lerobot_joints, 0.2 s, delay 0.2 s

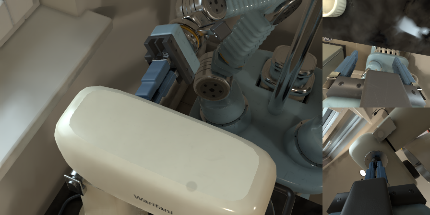R joints -104 42 -128 86 64 31 76, 525 -194 1048, 100 0 0, 0 50 -87, 9. L joints -26 13 -2 59 -20 115 17, 424 203 838, 0 0 -100, 0 -100 0, 94. Torso joints 133. Camera 887 -13 1605, -52 -23 -82, -42 91 2
{"right_j1.pos": -104.1, "right_j2.pos": 41.6, "right_j3.pos": -128.1, "right_j4.pos": 85.5, "right_j5.pos": 63.5, "right_j6.pos": 30.8, "right_j7.pos": 76.1, "right_grip.pos": 9, "left_j1.pos": -26.4, "left_j2.pos": 12.6, "left_j3.pos": -2.1, "left_j4.pos": 59.2, "left_j5.pos": -19.7, "left_j6.pos": 115.3, "left_j7.pos": 16.9, "left_grip.pos": 100, "t1.pos": 133.0}

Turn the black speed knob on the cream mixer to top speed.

{"right_j1.pos": -104.0, "right_j2.pos": 41.7, "right_j3.pos": -128.2, "right_j4.pos": 85.5, "right_j5.pos": 63.4, "right_j6.pos": 31.0, "right_j7.pos": 76.4, "right_grip.pos": 7, "left_j1.pos": -26.4, "left_j2.pos": 12.6, "left_j3.pos": -2.1, "left_j4.pos": 59.2, "left_j5.pos": -19.7, "left_j6.pos": 115.3, "left_j7.pos": 16.9, "left_grip.pos": 100, "t1.pos": 133.0}
